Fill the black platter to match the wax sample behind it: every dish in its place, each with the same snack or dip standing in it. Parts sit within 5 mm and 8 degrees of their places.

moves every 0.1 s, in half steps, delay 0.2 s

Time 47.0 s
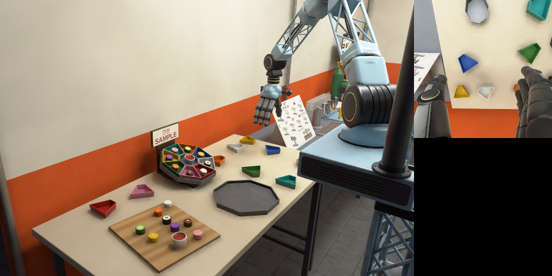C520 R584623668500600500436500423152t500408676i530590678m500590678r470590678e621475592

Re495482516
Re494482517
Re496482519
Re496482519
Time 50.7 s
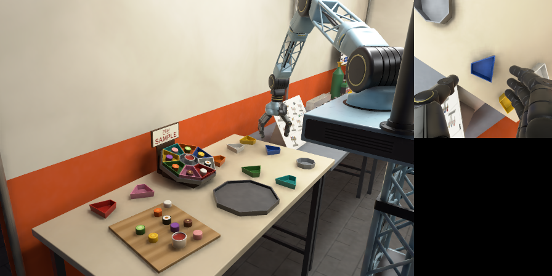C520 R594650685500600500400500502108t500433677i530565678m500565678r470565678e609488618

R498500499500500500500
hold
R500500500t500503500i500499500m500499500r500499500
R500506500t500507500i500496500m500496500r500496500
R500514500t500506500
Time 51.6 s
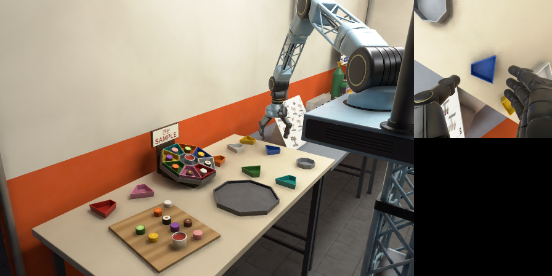C520 R594655686500600500400500503100t500438676i530562678m500562678r470562678e609493620

R499556497501500503500t500500501i500499500m500499500r500499500
R503548499t500508500i500495500m500495500r500495500
R503534499t500501500i500499500m500499500r500499500
R502520501t500505500i500498500m500498500r500498500
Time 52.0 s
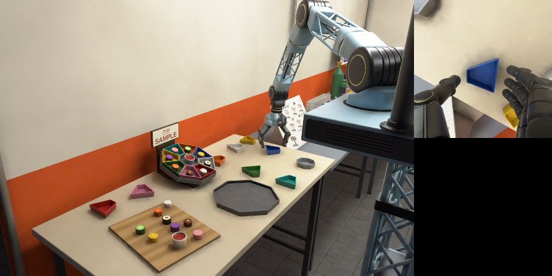C520 R594666686498600500400498503097t500438676i530558678m500558678r470558678e610501623

R500508500502500501500t500499500i500502500m500502500r500502500
R501502498t500499500
hold
hold
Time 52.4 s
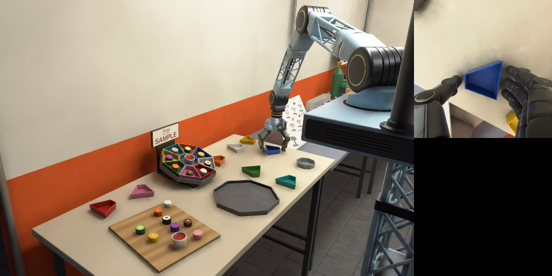C520 R594671686497600500400497503092t500442676i530557678m500557678r470557678e611505624

Rt500501500i500498500m500498500r500498500
Rt500505500i500495500m500495500r500495500
hold
Ri500495500m500495500r500495500
Rt500503500i500495500m500495500r500495500
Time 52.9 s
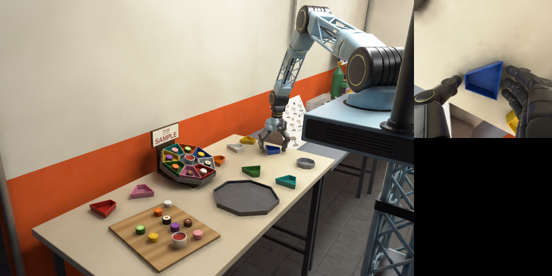C520 R594671686497600500400497503089t500443676i530555678m500555678r470555678e611505624

Rt500504500i500495500m500495500r500495500
Rt500504500i500495500m500495500r500495500
Rt500505500i500495500m500495500r500495500
Rt500505500i500495500m500495500r500495500
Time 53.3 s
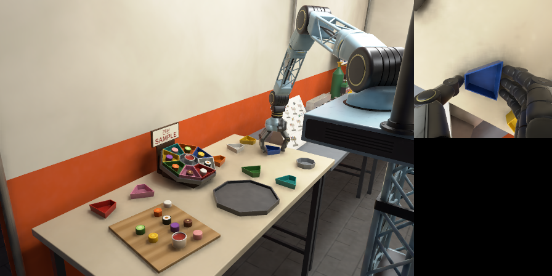C520 R594671686497600500400497503081t500446676i530550678m500550678r470550678e611505624

Rt500505500i500495500m500495500r500495500
Rt500499500i500495500m500495500r500495500
Rt500503500i500499500m500499500r500499500
Rt500508499i500498499m500498499r500498499
Rt500514498i500496499m500496499r500496499
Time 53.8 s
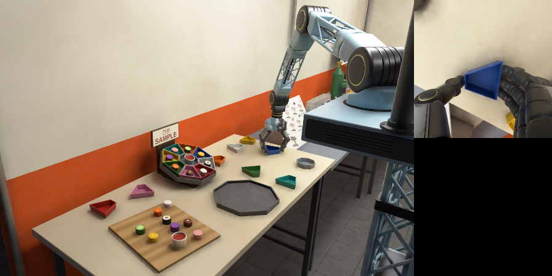C520 R594671686497600500400497503072t500449676i530544678m500544678r470544678e611505624

Rt500514498i500495499m500495499r500495499
Ri500493499m500493499r500493499
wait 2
R500490500
R500478500
R500462496500502500500
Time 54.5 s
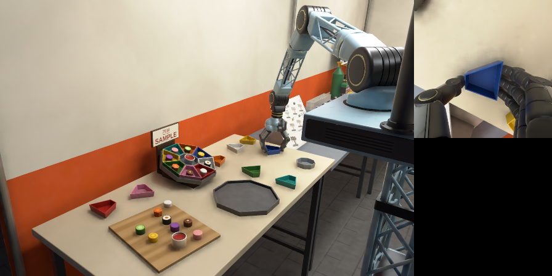C520 R594670686497600500400497503070t500451676i530545678m500545678r470545678e611504624

R500450488500506500500
R497448475500514500500
R490454462497522501500
R485468451497530501500
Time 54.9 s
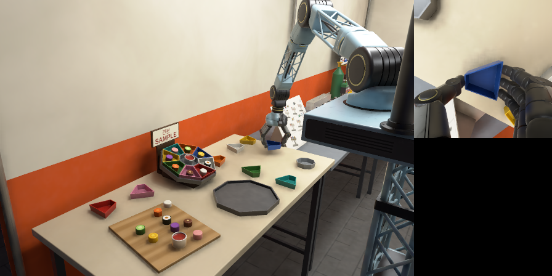C520 R594661683497600501400497508070t500451676i530545678m500545678r470545678e611495621

R482480445500534500500
R479486441500536500500
R481486442498536499500e455466478
R482484445498536499500
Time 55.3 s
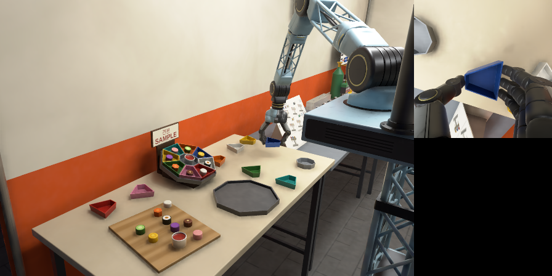C520 R591656673497600502404496529070t500451676i530545678m500545678r470545678e606487617

R485486444498536499500
R483484443500536500500
R483484443498536499500
R480482444498534499500
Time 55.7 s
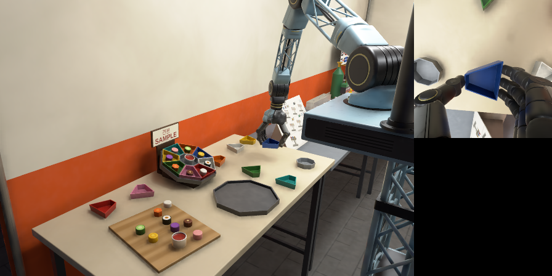C520 R587652659497600502419497558070t500451676i530545678m500545678r470545678e596478610

R480484444498534499500
R483484443500536500500
R482486440500536500500
R479490438498536499500
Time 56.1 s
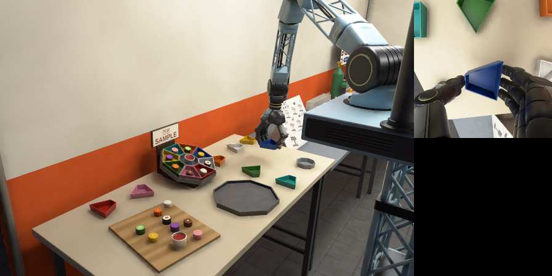C520 R583649647498600503437497578070t500451676i530545678m500545678r470545678e589471604

R478496436498534499500
R477500433498534499500
R476500434500536500500
R473498432500536500500
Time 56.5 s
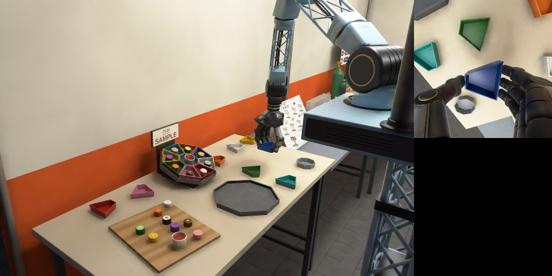C520 R578648633499600503461497592070t500451676i530545678m500545678r470545678e582467598

R474496431500536500500
R475498433500536500500
R476500434497534501500
R475502433497534501500
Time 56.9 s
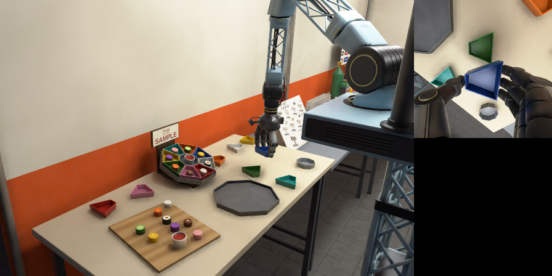C520 R572647618500600504488497599070t500451676i530545678m500545678r470545678e576465593

R474500431500536500500
R471500431500536500500
R470502433500536500500
R470502433500536500500
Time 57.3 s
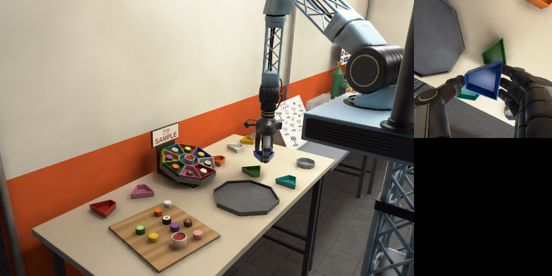C520 R567647605500600503512497599070t500451676i530545678m500545678r470545678e573463590

R471498431498534499500
R474496431497534501500e498498496
R475496433499536502500
R481498442500532500500
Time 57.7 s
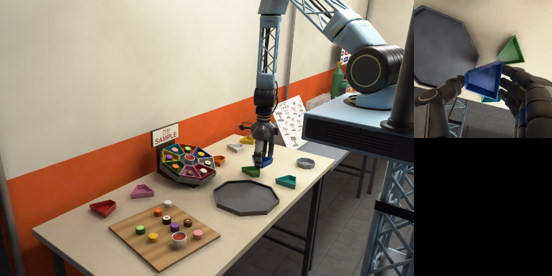C520 R560647588502600502542497591070t500451676i530545678m500545678r470545678e568463587

R482500449500526500500
R486502461500518500500
R493500480499512502500
R497500493
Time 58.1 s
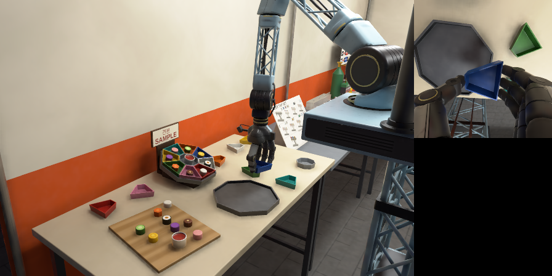C520 R556647577502600503559496580070t500451676i530545678m500545678r470545678e570464589

hold
R498500499
hold
hold
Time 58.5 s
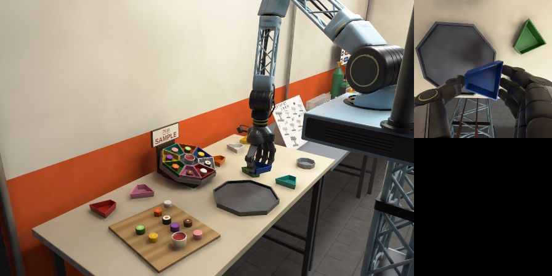C520 R556647576502600502561497579070t500451676i530545678m500545678r470545678e571465590

R500504500
R498512499
R498526499
R500540500
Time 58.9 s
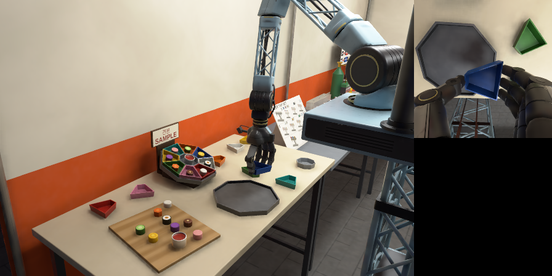C520 R555648576502600502561497579070t500451676i530545678m500545678r470545678e571466591

R502550501
R502552501
R501548503
R500540500
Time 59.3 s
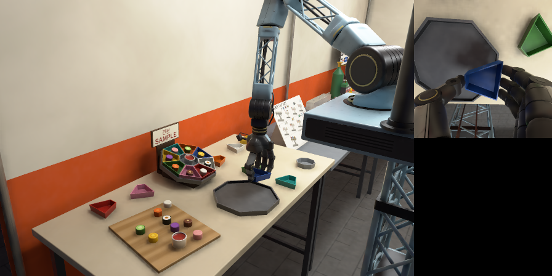C520 R556659576502600502561497579070t500451676i530545678m500545678r470545678e571478600

R500528500
R500518500
R500508500
hold
